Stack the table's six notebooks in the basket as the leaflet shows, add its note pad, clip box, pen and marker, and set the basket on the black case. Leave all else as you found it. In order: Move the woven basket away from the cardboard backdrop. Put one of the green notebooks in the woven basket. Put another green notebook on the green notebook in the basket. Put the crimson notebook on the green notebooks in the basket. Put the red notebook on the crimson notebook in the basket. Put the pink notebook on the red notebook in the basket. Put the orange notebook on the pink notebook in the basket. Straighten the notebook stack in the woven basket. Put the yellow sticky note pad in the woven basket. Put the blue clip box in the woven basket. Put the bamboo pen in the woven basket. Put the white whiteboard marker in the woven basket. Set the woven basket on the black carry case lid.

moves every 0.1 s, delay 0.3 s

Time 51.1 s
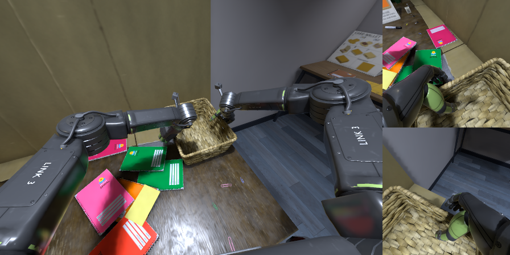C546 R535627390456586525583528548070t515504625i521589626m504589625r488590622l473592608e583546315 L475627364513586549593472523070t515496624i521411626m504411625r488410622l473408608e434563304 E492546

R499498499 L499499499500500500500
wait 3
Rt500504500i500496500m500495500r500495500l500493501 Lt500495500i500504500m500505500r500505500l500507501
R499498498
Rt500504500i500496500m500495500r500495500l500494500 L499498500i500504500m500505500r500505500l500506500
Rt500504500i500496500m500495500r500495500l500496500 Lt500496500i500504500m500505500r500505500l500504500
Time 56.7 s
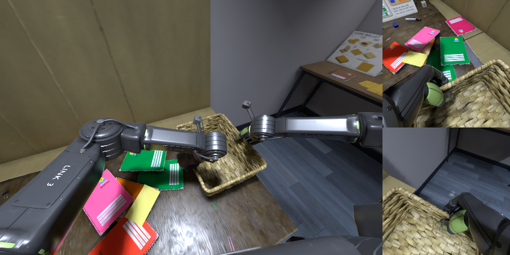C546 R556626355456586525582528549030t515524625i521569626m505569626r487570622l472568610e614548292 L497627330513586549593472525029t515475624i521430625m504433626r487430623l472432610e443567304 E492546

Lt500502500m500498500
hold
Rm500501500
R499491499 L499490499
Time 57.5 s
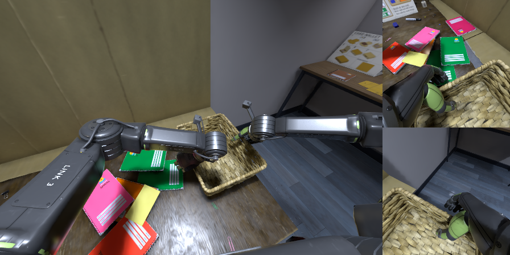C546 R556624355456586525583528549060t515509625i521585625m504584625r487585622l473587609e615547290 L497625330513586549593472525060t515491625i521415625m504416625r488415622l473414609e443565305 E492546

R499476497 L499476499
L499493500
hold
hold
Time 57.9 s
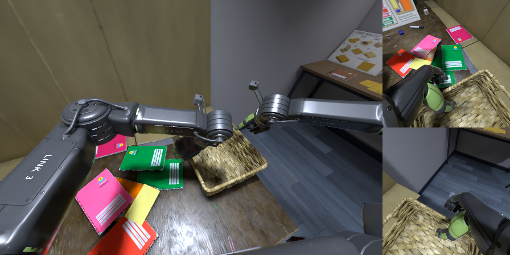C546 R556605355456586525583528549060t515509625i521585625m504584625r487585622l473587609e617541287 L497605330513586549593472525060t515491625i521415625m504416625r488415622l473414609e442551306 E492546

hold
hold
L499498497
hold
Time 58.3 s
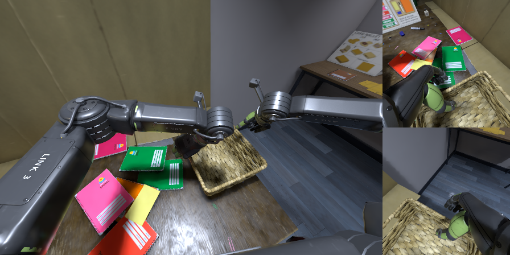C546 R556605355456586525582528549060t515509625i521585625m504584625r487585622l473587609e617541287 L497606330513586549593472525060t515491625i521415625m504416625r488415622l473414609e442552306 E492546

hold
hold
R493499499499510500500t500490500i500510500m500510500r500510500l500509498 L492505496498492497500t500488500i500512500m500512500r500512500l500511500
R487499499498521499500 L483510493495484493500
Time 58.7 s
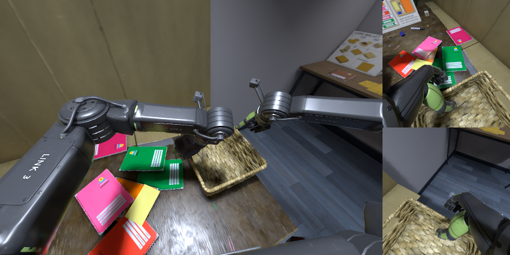C546 R556605355456586525582528549060t515509625i521585625m504584625r487585622l473587609e617541287 L497605330513586549593472525060t515491625i521415625m504416625r488415622l473414609e442552306 E492546

R480499501496529499500 L474516491494477489500t500488500i500512500m500512500r500512500l500510500
R476499502495536500500 L468520489493471486500t500497499i500502499m500501499l500506500
R475500502495539500500e453492539 L466523487494468484500t501487497i499507499m500503499e459478493
R475500502495541501500e452495534 L466524486496466483500t500499500i500502500m500501500
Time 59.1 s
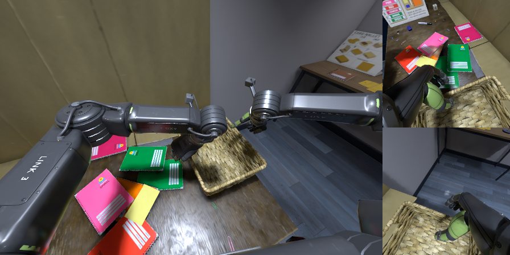C546 R551605356466588534594529518079t515499625i521594626m504594625r487595622l473594607e608539296 L489611327511588546579464550035t515479625i521428625m504429625r488428622l473425610e435557305 E492546

R476499502496541502500 L468524487498465483500t501489498i500507499m500505499
R475499503496541503500 L476529487499467483500t499503501i500499500m500501500
R475498503496541504500 L497528498501477489500t500494499i500503500m500501500
R476500503497541504500 L516527506501489494500t499506501i500497501m500499501
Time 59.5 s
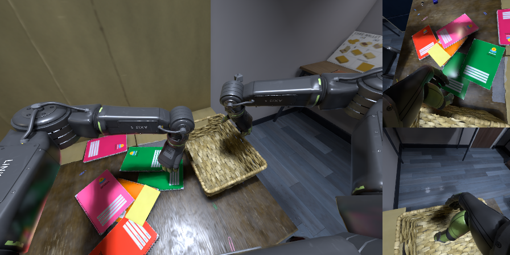C546 R543606357486590542589530466080t515499625i521594626m504594625r487595622l473594607e589537311 L477621322510588546540454579027t516473624i521432625m504430625r488430622l473428610e416557300 E492546

R478500504498540505500 L518517506
R478500504498540505500 L508506502500499500500
R477499504499541505500
R476499504500541505500
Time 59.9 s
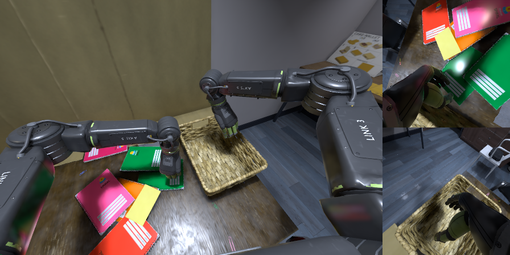C546 R533606359506592539552531420080t515499625i521594625m504594625r487595622l473594607e574541317 L480632323509587549516450585028t515474624i521431625m504430625r488430622l473428610e414565298 E492546

R476499504501541505500
R477500504502540505500
R478500505503540505500
R478499504504541505500e497501501
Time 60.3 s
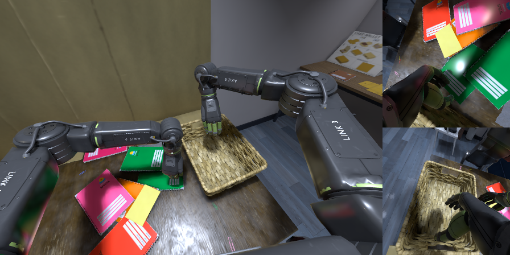C546 R524606360521593530494532405080t515499625i521594626m504594625r487595622l473594607e565545320 L480632323508587549516450585030t515476624i521431625m504430625r488430622l473428610e415565299 E492546

R478499504504541504500e501498499
R478498504505541504500
R478499504505541503500
R479500504505540502500
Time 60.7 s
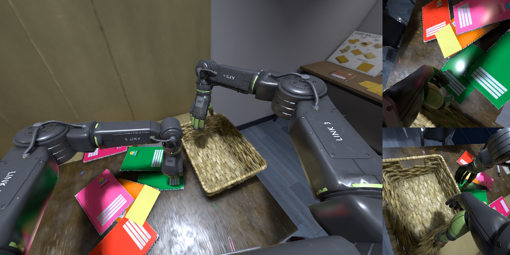C546 R514607362530594518439533428080t515499625i521594626m504594625r487595622l473594607e563546320 L480632323508587549516450585030t515476624i521431625m504430625r488430622l473428610e414565298 E492546

R480500503505536502500
R484499502505530501500
R491498501503518501500
hold
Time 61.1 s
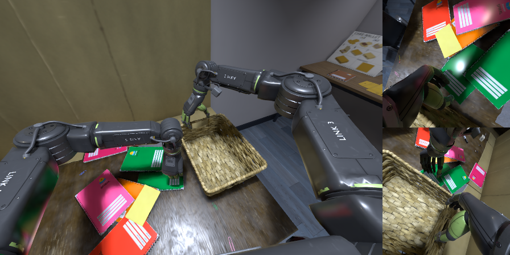C546 R505607364534594506409534476080t515499625i521594625m504594625r487595622l473594607e565545320 L480632323508587549516450585030t515476624i521431625m504430625r488430622l473428610e414565298 E492546

hold
hold
hold
hold
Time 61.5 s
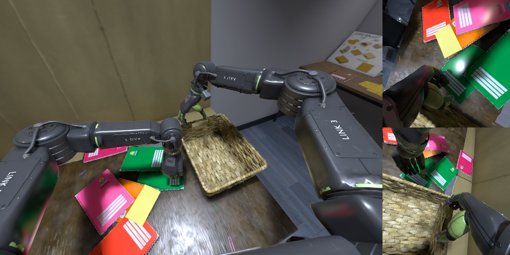C546 R503607364534594502406534492080t515499625i521594626m504594625r487595622l473594607e565544320 L480632323508587549516450585030t515476624i521431625m504430625r488430622l473428610e414565299 E492546

R501500499
L500499500
hold
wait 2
B501502505
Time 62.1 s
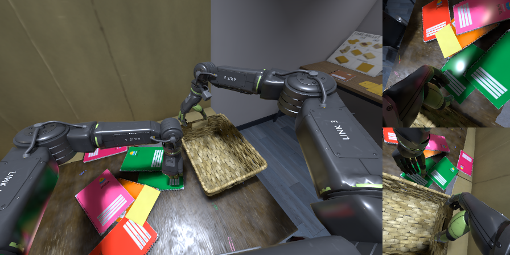C546 R503607364533594503406534492080t515499625i521594625m504594625r487595622l473594607e566544320 L480632323508587549516450585030t515476624i521431625m504430625r488430622l473428610e415565299 E492546

B505507518
B510514536
R496499500500500499500 L496500500500500499500 B515519551
B517522559
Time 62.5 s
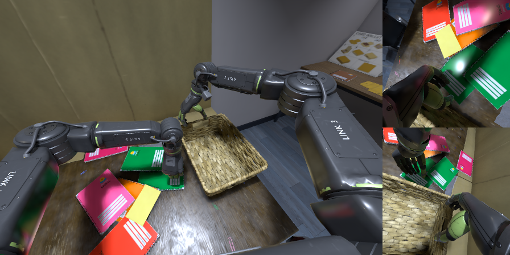C546 R503607365533594503406533492080t515499625i521594626m504594625r487595622l473594607e564544320 L479632323508587549516450585030t515476624i521431625m504430625r488430622l473428610e413565299 E492546

B516522559
B513519550
R503497496 B509513534
B504506515
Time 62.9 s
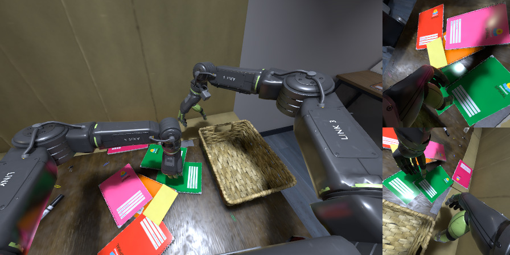C546 R503608364534594502406534492080t515499625i521594626m504594625r487595622l473594607e566544319 L480633323509587549516451586030t515476624i521431625m504430625r488430622l473428610e415565297 E492546

hold
hold
hold
hold
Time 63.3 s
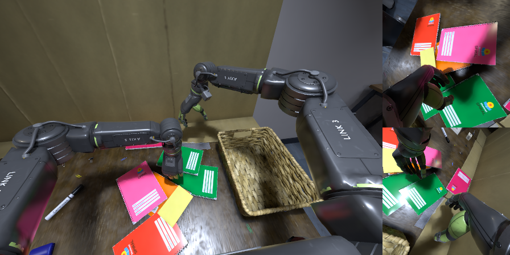C546 R504607364534594503406534492080t515499625i521594625m504594625r487595622l473594607e567543319 L480632323509587549516450585030t515476624i521431625m504430625r488430622l473428610e415565298 E492546

hold
hold
hold
hold
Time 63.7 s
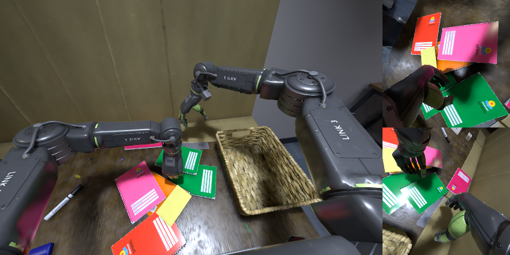C546 R503607364534594503406534492080t515499625i521594626m504594625r487595622l473594607e566544320 L480632323509587549516450585030t515476624i521431625m504430625r488430622l473428610e414565298 E492546

hold
R500513499
R500529498
R500543498
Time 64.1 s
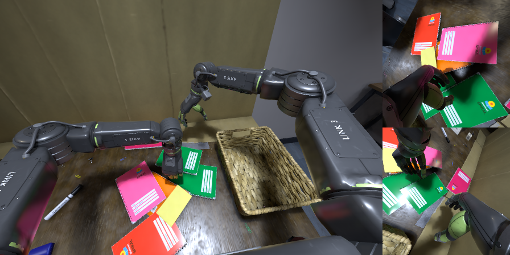C546 R503607364534594503406534492080t515499625i521594625m504594625r487595622l473594607e565544320 L480632323509587549516450585030t515476624i521431625m504430625r488430622l473428610e414565298 E492546

R499548499501499500500
R499544498
R499534498
R500518499
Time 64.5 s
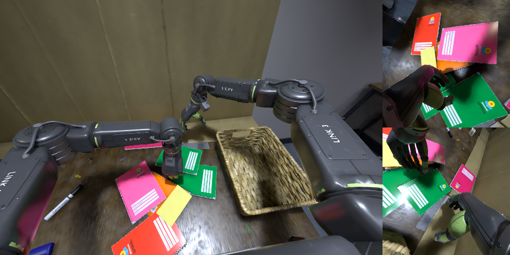C546 R503627364534594503406534491080t515499625i521594625m504594625r487595622l473594607e564552320 L480632323509587549516450585030t515476624i521431625m504430625r488430622l473428610e414565298 E492546

R500506499
hold
hold
R497511500500499500500 L500514500500499500500
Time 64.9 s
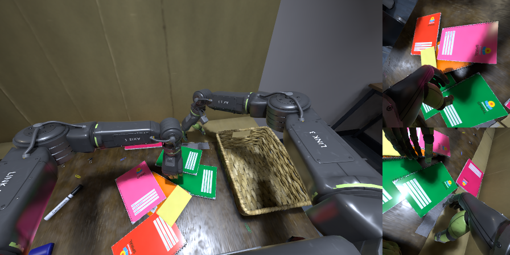C546 R503634364534594503406534491080t515499625i521594625m504594625r487595622l473594607e563558320 L480632323509587549516450585030t515476624i521431625m504430625r488430622l473428610e414565298 E492546

R495524502500498500500 L500527500
R495529501 L499530500500499500500
R498522500 L499524501
R499512497 L501514504
R500503496 L502504508
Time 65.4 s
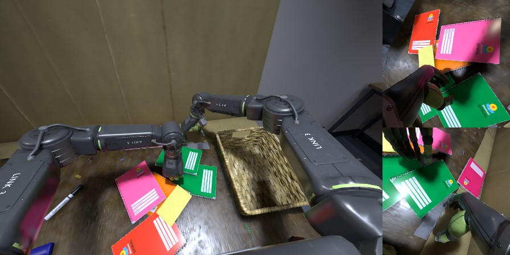C546 R502641365534594504407534490080t515499625i521594625m504594625r487595622l473594607e559563320 L480640323508587549515451586030t515476624i521431625m504430625r488430622l473428610e415570298 E492546

R500500495 L503500510
R500500494 L503500509
L502499506
L500498504503500499500i500501500m500502500
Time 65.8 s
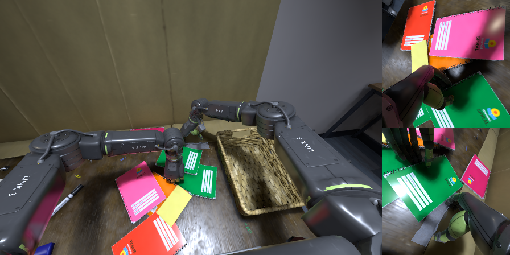C546 R501645365533594504406534490080t515499625i521594625m503593625r487595622l473594607e558565320 L480645326508587549515450586030t515476624i521431625m504430625r488430622l473428610e418572298 E492546

L500492502510500498500r500501499
Ri503501500 L499484502518499497500m500504500r500502499
L500476503524497496500i500504500m500505499
Ri504501500 L500471505526497496500
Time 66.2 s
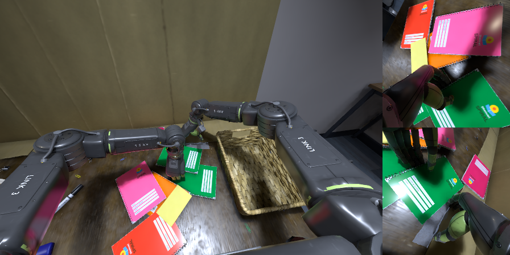C546 R501645364534594504406534490080t515499625i519594625m504594625r487595622l473594607e559565320 L481644328509585553515447583033t515476624i521428626m504428626r488429622l473428610e417571298 E492546

Ri504502500 L501471506525499496500m500505498r500502500
L502472505523503496500i500500499m500501500
L502474506521506495500i500499500m500499500r500500501
L502478508519508496500r500499500
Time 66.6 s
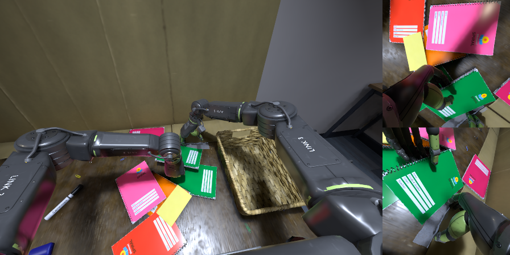C546 R501645364534594504406534490080t515499625i522594626m504594625r487595622l473594607e559565320 L481634330511564576510423563029t515476624i521432626m504432625r488430621l473428610e411567296 E492546

L504490508513506497500r500499500
L507502508504503499500e504500502
Ri499501500 L506505508490501503500
L504502507479500506500
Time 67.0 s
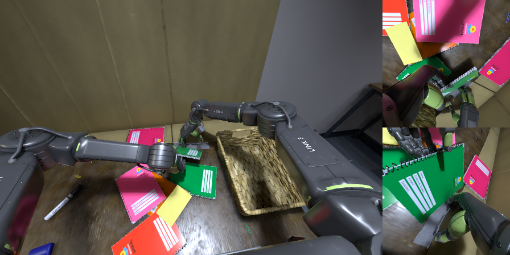C546 R501645364534594504407534490080t515499625i523595626m504594625r487595622l473594607e559565320 L482624334522539590509408538030t515476624i521430626m504431625r488430622l473428610e406566294 E492546

Ri499500500 L503500506474499507500
Ri499499500 L503499506475499506500
L502499503484499503500
L500499500494500501500i500501499
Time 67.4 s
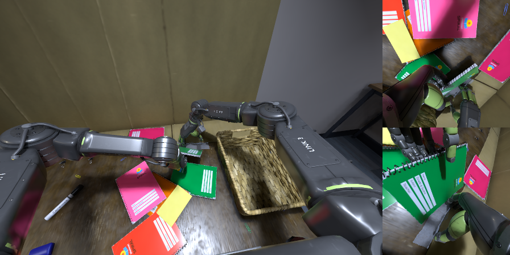C546 R501646363534594504407534489081t515499625i522595626m504594625r487595622l473594607e559565320 L484626337520555581514417554031t515476624i521430626m504431625r488430621l473428610e412562298 E492546

hold
hold
L500499499t500496500i500499500m500505500r500505500l500505500
hold
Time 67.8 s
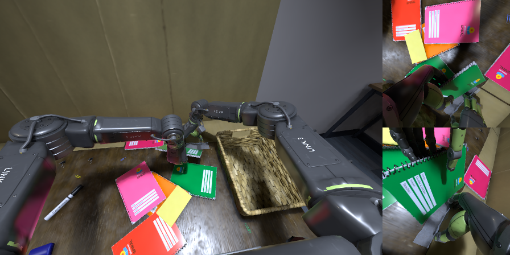C546 R501646363534594504407534490080t515499625i521595626m504594625r487595622l473594607e559565320 L485627338517571569517429569030t515476624i521431625m504431625r488430621l473428610e415561299 E492546

Lt500496500m500502500r500505500l500505500
Lt500496500i500499500m500498500r500505500l500506500
Lr500505500l500506500
Lt500497500r500499500l500506500
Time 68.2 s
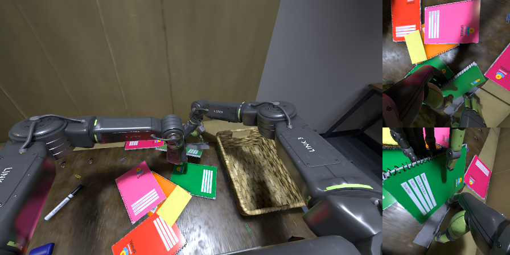C546 R501646363534594504407534490080t515499625i521595626m504594625r487595622l473594607e559565320 L485627338517571569517429569026t515473624i521430625m504434625r488434622l473433610e415561300 E492546

Lt500497500i500499500r500498500l500506500
Lt500497500l500506500
Lt500497500l500500499
Lt500497500i500499500
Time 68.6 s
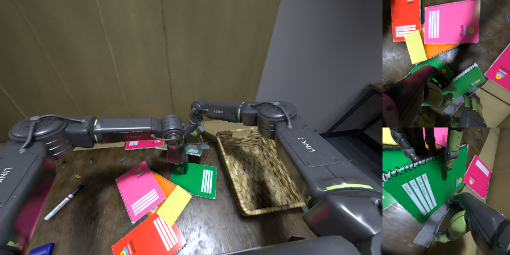C546 R501646363534594504407534490080t515499625i521594626m504594625r487595622l473594607e559565320 L485627338517571569517429569023t515469624i521429625m504432625r487436622l472440610e415561300 E492546

Lt500497500
Lt500497500
Lt500497500i500499500
Lt500497500
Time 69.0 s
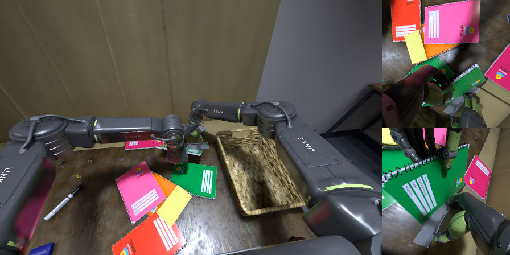C546 R501646363534594504407534490080t515499625i521594626m504594625r487595622l473594607e559565320 L485627338517571569517429569021t515466624i521428625m504432625r487436622l472440609e415561300 E492546

Lt500497500
Lt500497500i500499500
Lt500497500
hold
Lt499497500
Lt500498499i500502500m500502500r500499500l500493500
Lt501487495i499508499m500505499r500501499
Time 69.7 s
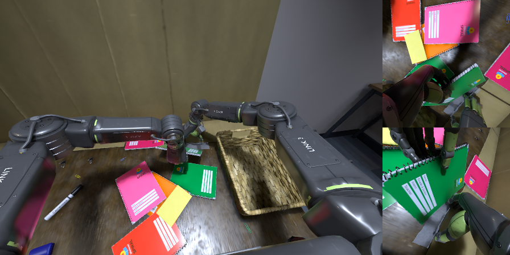C546 R501646363534594504407534490080t515499625i521594626m504594625r487595622l473594607e559565320 L485627338517571569517429569015t516459624i521426625m504432625r487436622l472440609e415561300 E492546

Lt503477488i499514497m501509497r500503499l500495500
Lt503475487i499515496m501508497r500504499l501500500
Lt503479489m500509497r501505499l500501500
Lt502481490m500509497
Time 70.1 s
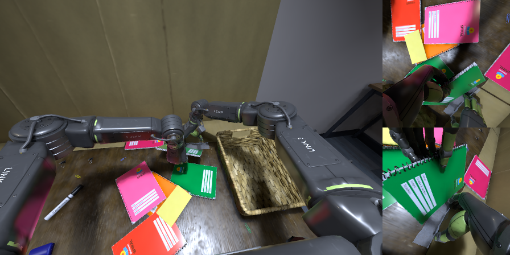C546 R501646363534594504407534490080t515499625i521594626m504594625r487595622l473594607e559565320 L485627338517571569517429569002t516451621i520433624m504434625r487435622l472433609e415561299 E492546

Lr501505498l500501500
Lt502480490
Ll500501500
hold
R500497500i501500500 L500496499
R502486507 L499484499500502500500
R502473515 L497472499500506500500
R495461522 L490470500502518500500i500513496m500509496r500502500l500501500
